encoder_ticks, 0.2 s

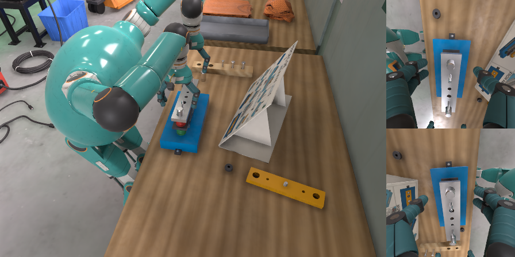R joints 133 73 -75 126 122 -92 -96, 348 -137 197, -2 -1 -100, -100 -1 2, 86, tips 0 -52 145, 12 51 147, -12 51 147. L joints 151 62 -95 122 -52 79 84, 345 75 197, -2 0 -100, 100 0 -2, 85, tips 0 52 145, 12 -51 147, -12 -50 146. Torso joints 407. Base. Camera 546 -815 784, -15 69 -71, 98 21 -1
3560,2876,1196,3487,3436,997,952,86,0,-52,145,12,51,147,-12,51,147,3764,2755,968,3433,1452,2950,3001,85,0,52,145,12,-51,147,-12,-50,146,407,0,0,2048

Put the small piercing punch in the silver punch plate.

3560,2888,1200,3487,3440,988,943,87,0,-52,145,12,51,147,-12,51,147,3766,2767,971,3433,1455,2962,2993,86,0,52,145,12,-51,147,-12,-51,146,407,0,0,2048
